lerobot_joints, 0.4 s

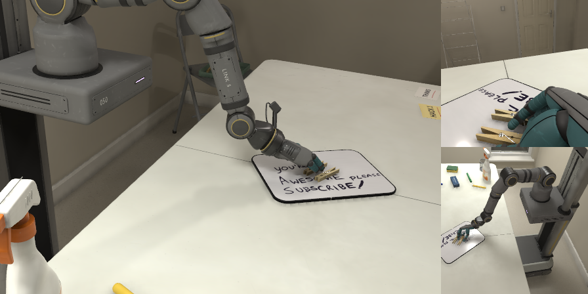R joints -11 74 1 87 -5 -40 64, 612 168 20, 38 67 -63, 87 -49 0, 13, tips 12 21 105, 13 57 105, 6 36 59. Torso joints 589. Camera 714 -843 551, -28 85 -45, 94 35 6
{"j1.pos": -11.4, "j2.pos": 73.6, "j3.pos": 1.3, "j4.pos": 87.2, "j5.pos": -5.2, "j6.pos": -40.2, "j7.pos": 64.4, "grip.pos": 16, "thumb_x.pos": 12.4, "thumb_y.pos": 21.1, "thumb_z.pos": 104.6, "index_x.pos": 12.7, "index_y.pos": 57.1, "index_z.pos": 105.2, "middle_x.pos": 5.7, "middle_y.pos": 36.4, "middle_z.pos": 59.2, "t1.pos": 589.5}

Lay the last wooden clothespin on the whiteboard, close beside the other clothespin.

{"j1.pos": -11.0, "j2.pos": 61.8, "j3.pos": 1.6, "j4.pos": 99.5, "j5.pos": -4.8, "j6.pos": -40.5, "j7.pos": 63.7, "grip.pos": 33, "thumb_x.pos": 12.4, "thumb_y.pos": 10.3, "thumb_z.pos": 104.8, "index_x.pos": 12.4, "index_y.pos": 68.2, "index_z.pos": 105.2, "middle_x.pos": 5.2, "middle_y.pos": 36.4, "middle_z.pos": 61.4, "t1.pos": 589.5}
